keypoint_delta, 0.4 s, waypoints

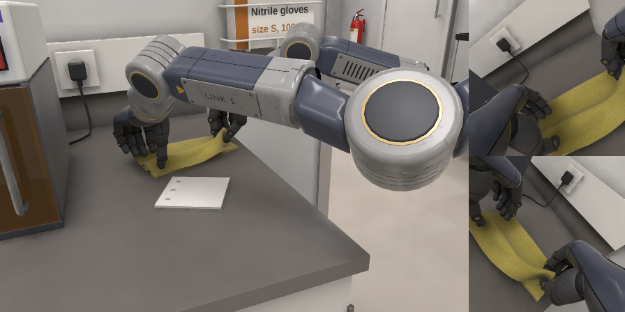R -28 255 729, -18 98 7, -83 -19 53, 0, tips 15 45 121, 19 61 124, 4 59 124, -12 56 122, -28 58 109. L -157 252 642, -4 97 23, 55 21 -81, 36, tips 15 -21 124, 21 -72 125, 4 -72 126, -12 -73 121, -28 -74 109. Camera 277, -2 38 93, 100 4 0

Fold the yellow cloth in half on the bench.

R500500500496499502504501498t505529483i501479492m501489496r500500500l501499500 L499487504502498496506504489t500500500i500500499m500500500r500500500l500500500
